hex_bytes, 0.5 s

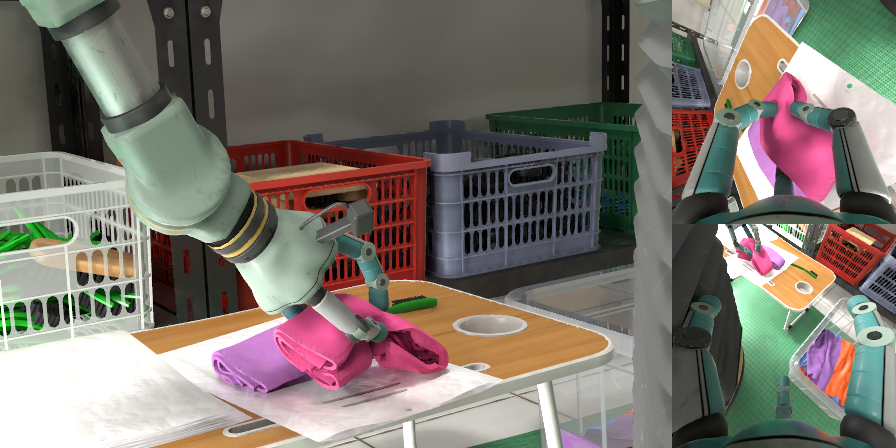R 457 137 880, -80 46 38, 53 25 81, 142, tips 0 -82 147, 71 41 147, -71 41 147. L 17 267 939, 63 64 44, 29 34 -90, 18, tips 0 17 146, 14 -9 145, -15 -9 145. Camera 594, -1 19 98, 100 5 0

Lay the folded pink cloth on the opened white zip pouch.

8007FF8018018008000008008008008008008008008008006E78818D08087FA7F7F9180084E8148497D88217B77D8820
